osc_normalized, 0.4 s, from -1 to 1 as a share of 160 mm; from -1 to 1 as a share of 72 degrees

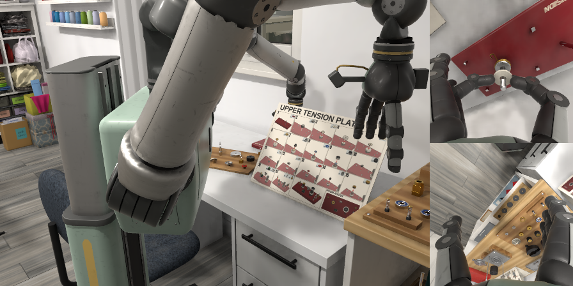R 467 -131 376, 0 0 -100, 0 100 0, 126, tips 0 -75 145, 23 74 147, 0 74 147, -23 74 147. L 393 724 65, 0 0 -100, -23 97 0, 21, tips 0 22 129, 23 -83 143, 0 -17 131, -23 -83 143. Base. Camera 260 -788 629, -12 93 -35, 99 11 -4

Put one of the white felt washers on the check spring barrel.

[0.000, 0.000, 0.000, 0.000, 0.000, 0.000, -1.00, 0.000, 0.000, 0.000, 0.000, 0.000, 0.000, 0.000, 0.000, 0.000, 0.000, 0.000, 0.000, -0.001, 0.001, -0.119, 0.000, 0.000, 0.000, 0.90, 0.000, 0.000, 0.000, 0.000, 0.000, 0.000, 0.000, 0.000, 0.000, 0.000, 0.000, 0.000, 0.000, 0.000, 0.000]
